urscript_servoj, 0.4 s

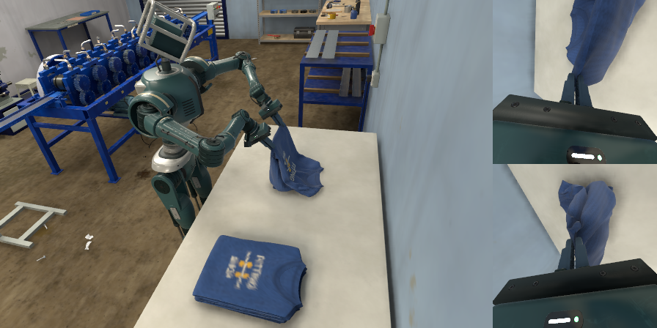R joints 79 24 -94 115 -139 72 4, 464 18 1039, 56 28 -78, -82 0 -58, 5. L joints 85 63 -101 126 -135 62 -15, 473 221 1039, 59 -9 -80, -81 0 -59, 5. Torso joints 508. Base. Camera 730 -1173 1817, -26 77 -58, 96 27 -7
servoj([1.3768, 0.4261, -1.6452, 2.0031, -2.4302, 1.2511, 0.0612]) # right
rq_move(244) # right
servoj([1.4854, 1.0999, -1.7604, 2.2073, -2.3619, 1.0759, -0.2630]) # left
rq_move(244) # left
set_torso([0.508])
set_base([0.000, 0.000, 0.0000])

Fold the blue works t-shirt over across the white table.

servoj([1.2888, 0.4237, -1.6751, 2.0392, -2.3957, 1.2602, 0.1055]) # right
rq_move(255) # right
servoj([1.4069, 1.1164, -1.7988, 2.2480, -2.3267, 1.0918, -0.2531]) # left
rq_move(255) # left
